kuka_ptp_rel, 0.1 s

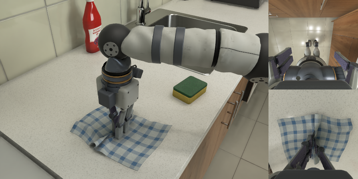R joints 151 24 -70 51 42 -88 -67, 375 -604 28, 0 -1 -100, 0 -100 1, 7. L joints 165 5 97 72 -41 -111 81, 280 -21 217, 0 0 -100, 0 -100 0, 120. Torso joints 371. Camera 699 -331 456, -66 -46 -59, -58 82 0

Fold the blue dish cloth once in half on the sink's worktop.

R: PTP_REL {A1 0.84, A2 -1.61, A3 -0.73, A4 1.56, A5 -0.43, A6 0.91, A7 -0.18}
R: GRIP(4.0)
L: PTP_REL {A1 0.02, A2 0.18, A3 0.04, A4 0.24, A5 0.05, A6 0.05, A7 0.08}
